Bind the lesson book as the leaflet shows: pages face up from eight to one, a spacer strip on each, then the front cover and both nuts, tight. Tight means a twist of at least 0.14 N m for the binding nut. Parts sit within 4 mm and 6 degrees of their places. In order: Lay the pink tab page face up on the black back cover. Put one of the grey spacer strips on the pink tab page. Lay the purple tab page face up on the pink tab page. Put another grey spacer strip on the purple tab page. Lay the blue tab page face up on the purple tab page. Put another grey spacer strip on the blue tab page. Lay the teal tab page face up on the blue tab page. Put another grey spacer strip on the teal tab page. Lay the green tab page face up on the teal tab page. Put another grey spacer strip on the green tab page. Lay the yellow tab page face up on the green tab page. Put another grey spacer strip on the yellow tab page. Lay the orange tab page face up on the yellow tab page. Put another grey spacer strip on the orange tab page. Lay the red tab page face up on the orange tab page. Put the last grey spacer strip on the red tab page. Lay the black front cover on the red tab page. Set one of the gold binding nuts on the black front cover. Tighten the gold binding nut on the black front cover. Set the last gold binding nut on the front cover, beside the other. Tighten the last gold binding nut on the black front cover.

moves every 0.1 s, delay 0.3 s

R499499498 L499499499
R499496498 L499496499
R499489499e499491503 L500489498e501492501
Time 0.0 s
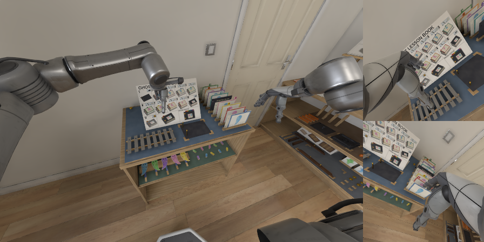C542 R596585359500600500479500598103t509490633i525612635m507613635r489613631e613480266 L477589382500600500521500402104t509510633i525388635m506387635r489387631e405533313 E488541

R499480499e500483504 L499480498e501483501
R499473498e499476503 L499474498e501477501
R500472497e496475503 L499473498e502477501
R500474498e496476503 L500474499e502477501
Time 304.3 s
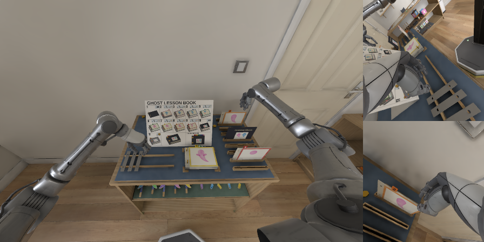C542 R608623424500600499497501600018t516534634i525568636m506568636r489569632e621586312 L443641344496600505400496504029t515472634i526427635m507427635r489457571e382613272 E488541

L498519499
L500515499
L500511498
L499506498
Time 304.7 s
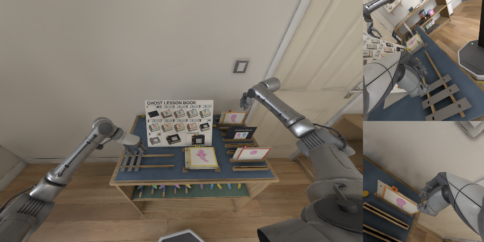C542 R608623424500600499497501600018t516534634i525568636m506568636r489569632e621586312 L438647345501600499400501497029t515472634i526427635m507427635r489457571e382615269 E488541

hold
L500500499
L500500499
hold
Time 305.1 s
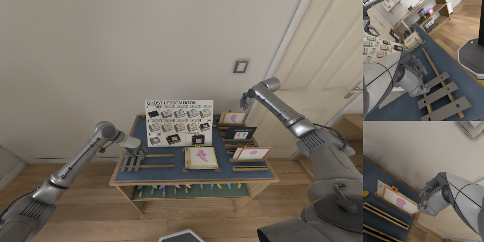C542 R608623424500600499497501600018t516534634i525568636m506568636r489569632e621586312 L437653345500600499400500497029t515472634i526427635m507427635r489457571e383617267 E488541

hold
L499503498
L499506498
L499509498500500499500
L500509499
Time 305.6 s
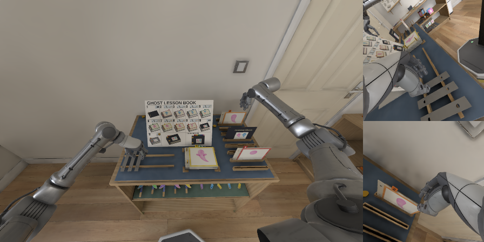C542 R608623424500600499497501600018t516534634i525568636m506568636r489569632e621586312 L437654345500600500400500497029t515472634i526427635m507427635r489457571e383617267 E488541

L500510499
L499508499
L499507499
L500506499
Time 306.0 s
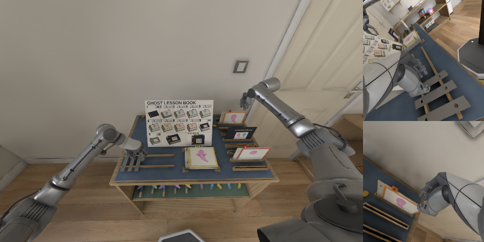C542 R608623424500600499497501600018t516534634i525568636m506568636r489569632e621586312 L437657344501600499400501497029t515472634i526427635m507427635r489457571e383618267 E488541

L501505499
L502503499
L502502499
L501501498
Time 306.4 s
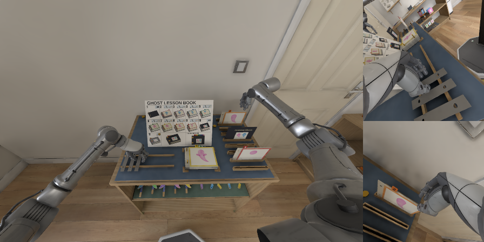C542 R608623424500600499497501600018t516534634i525568636m506568636r489569632e621586312 L438661344501600499400501497029t515472634i526427635m507427635r489457571e384619266 E488541

hold
hold
L500499499
hold
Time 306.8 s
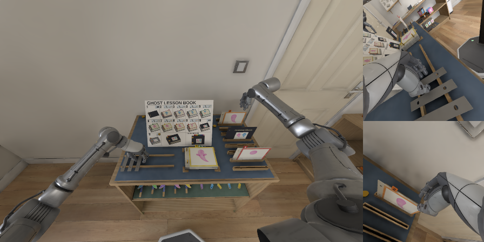C542 R608623424500600499497501600018t516534634i525568636m506568636r489569632e621586312 L438662344501600499400501497029t515472634i526427635m507427635r489457571e385620266 E488541

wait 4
Lt501496500i500504500m500504500
Lt501495500i500505500m500505500
Lt501495500i500505500m500505500
Lt501496500i500505500m500505500
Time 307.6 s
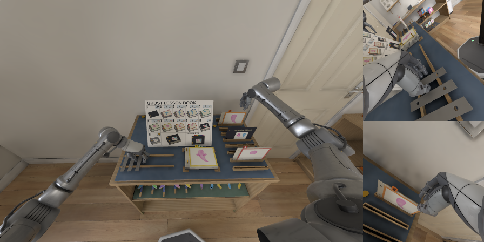C542 R608623424500600499497501600018t516534634i525568636m506568636r489569632e621586312 L438662344501600500400501497028t515472634i526427635m507427635r489457571e385620266 E488541

Lt500501500i500506500m500506500
Lt500498499i500501499m500501499
Lt501492498i499502499m500502498r500500498
Lt501488497r500500497
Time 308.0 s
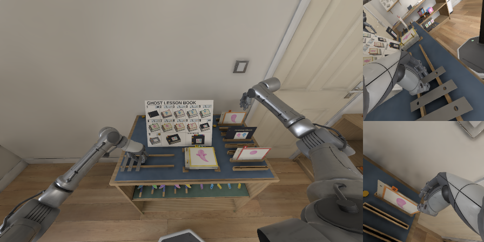C542 R608623424500600499497501600018t516534634i525568636m506568636r489569632e621586312 L439662344501600500400501497018t516467634i526433636m507433636r489457571e385620266 E488541

Lt501490498i499503499m500503499r500500497
Lt501491498i499505498m499505498r500500497
Lt500492498r500500497
Lt500492498r500500497
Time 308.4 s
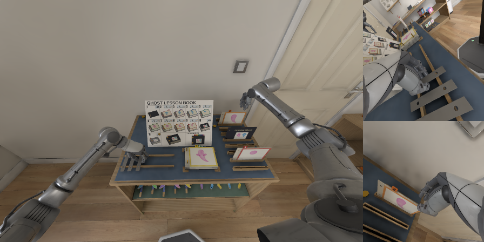C542 R608623424500600499497501600018t516534634i525568636m506568636r489569632e621586312 L438662344501600500400501497017t516466634i525433636m507433635r489457569e385620266 E488541

Lt500492498r500499497
L499498499t500491498r500499497
L499495499t500491498r500499497
L500491499t500491498m500504499
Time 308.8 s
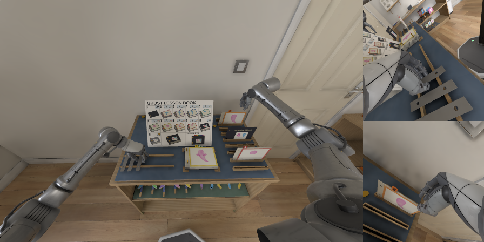C542 R608623424500600499497501600018t516534634i525568636m506568636r489569632e621586312 L438662344501600500400501497017t516466634i525433635m506433635r489457565e385620266 E488541

L500487499t500491497i500504499r500499498
L502483499t500491497e502498506
L506480499t500491497r500498499
L512479499t500491498
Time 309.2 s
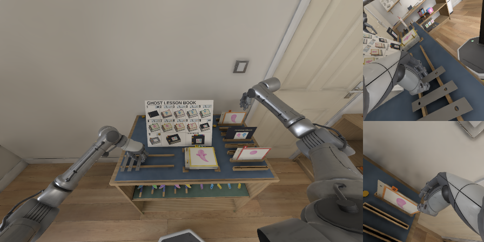C542 R608623424500600499497501600018t516534634i525568636m506568636r489569632e621586312 L439660344501600500400501497017t516466634i525433635m506433635r489455562e384619266 E488541

L518479500t500492498
L525481500t500492498
L530485500t500491498
L534489501t500491498
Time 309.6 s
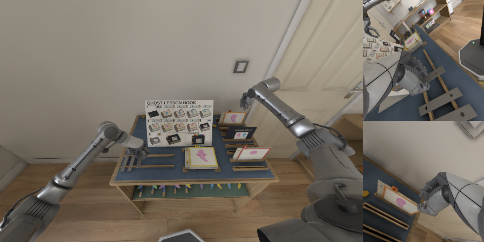C542 R608623424500600499497501600018t516534634i525568636m506568636r489569632e621586312 L442652344501600500400501497017t516466634i526433635m506433636r489453560e385618268 E488541

L536494501t500491498
L537496501t500491498
L537498501t500491498
L537499501t500491497
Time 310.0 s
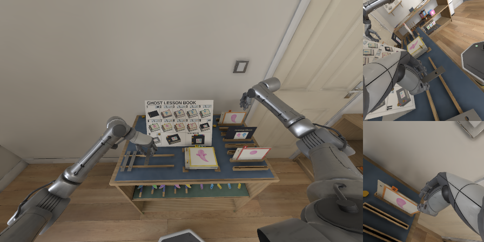C542 R608623424500600499497501600018t516534634i525568636m506568636r489569632e621586312 L455647345501600499400501497017t516466634i526433635m506433635r489453560e389618274 E488541

L536499501t500491497
L536499501t499491497
L535499501t499492498e527504512
L534499501t499492498
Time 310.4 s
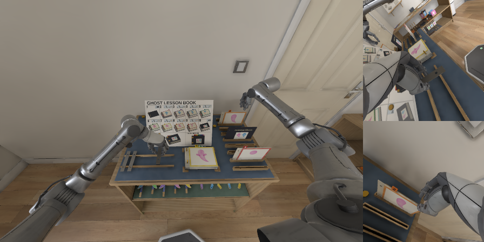C542 R608623424500600499497501600018t516534634i525568636m506568636r489569632e620586312 L470646346501600499400501497017t516466634i526433635m506433636r489453560e398619279 E488541

L532499500t499492498
L529499500t499491498
L527499500t499491498
L525499501t499491498
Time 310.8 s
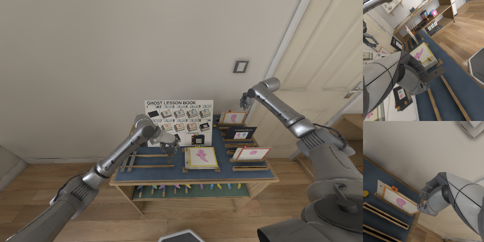C542 R608623424500600499497501600018t516534634i525568636m506568636r489569632e620586312 L483646347501600499400501497017t516466634i526433635m506433636r489453560e408621284 E488541

L523499500t499491498
L521500500t499491497
L519500500t499491497
L516501499t499491497e507493509
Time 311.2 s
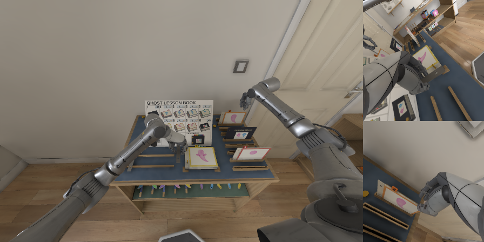C542 R608623424500600499497501600018t516534634i525568636m506568636r489569632e620586312 L496646348501600499400501497017t516466634i526433635m506433636r489453560e415621288 E488541

L513502499t499492498m500505498
L510504499t499492498e501492508
L509504499t499492498e500492508
L505504499t499491498
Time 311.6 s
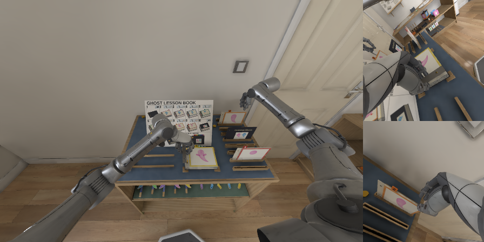C542 R608623424500600499497501600018t516534634i525568636m506568636r489569632e620586312 L504647348501600499400501497017t516466634i526433635m506433636r489453560e420620291 E488541

L504503499t499491498e499494506
Lt499491497
Lt499491497
Lt499491497
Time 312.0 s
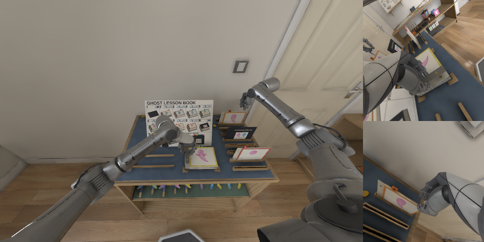C542 R608623424500600499497501600018t516534634i525568636m506568636r489569632e620586312 L507649348501600499400501497017t516466634i526433635m507433635r489453560e420617293 E488541

Lt499491498
Lt499491498
L499500499t499491498
L499501499500501500500t499491498
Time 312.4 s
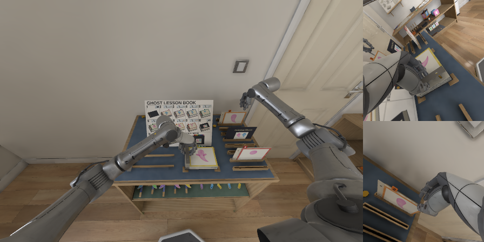C542 R608623424500600499497501600018t516534634i525568636m506568636r489569632e620586312 L508649348501600499400501497017t516466634i526433635m507433635r489453560e419616294 E488541

L499503499t499491498
L499503499t499491497
L499504498t499491497
L499504498t499491497
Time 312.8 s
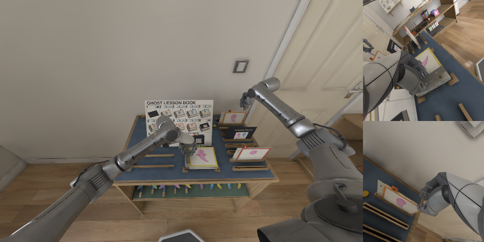C542 R608623424500600499497501600018t516534634i525568636m506568636r489569632e620586312 L508650349501600499400501497017t516466634i526433635m507433635r489453560e419616294 E488541

L499504499t498491498
L499504500t498491498
L499504499t498491498
L499503498t498491497
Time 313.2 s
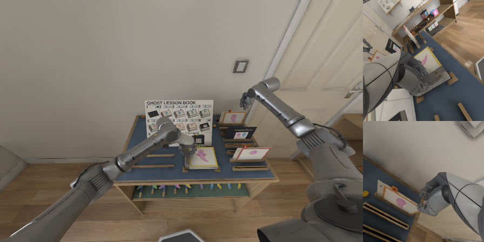C542 R608623424500600499497501600018t516534634i525568636m506568636r489569632e620586312 L507652348501600499400501498017t516466634i526433635m507433635r489453560e419617293 E488541

L499502498t498491497
Lt498491497
Lt498491498
Lt498491498
